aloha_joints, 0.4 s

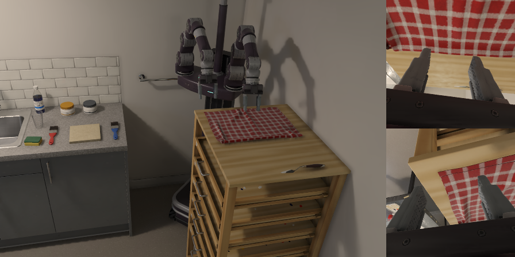R joints -48 22 10 85 -3 39 8, 411 195 459, 29 27 -92, -68 74 0, 76. L joints 35 16 9 88 0 43 1, 467 478 501, 34 24 -91, -59 81 0, 56. Torso joints 982. Camera 1979 1026 1334, -74 -43 -52, -53 85 5
[0.615, 0.279, 0.152, 1.537, -0.004, 0.742, 0.019, 0.60, -0.844, 0.385, 0.177, 1.485, -0.055, 0.689, 0.136, 0.81, 0.982]

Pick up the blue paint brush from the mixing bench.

[0.616, 0.279, 0.153, 1.537, -0.004, 0.741, 0.018, 0.60, -0.828, 0.368, 0.167, 1.493, -0.051, 0.754, 0.124, 0.81, 0.982]
